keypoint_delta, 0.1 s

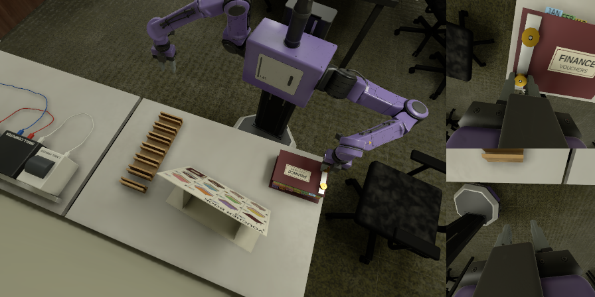R -250 846 834, 0 100 0, -99 0 16, 42. L 454 951 370, 0 100 0, -94 0 33, 25. Base. Camera 1048, 1 90 44, 100 -1 0

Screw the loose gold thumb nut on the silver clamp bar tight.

R500500501 L500500502531500502467500498
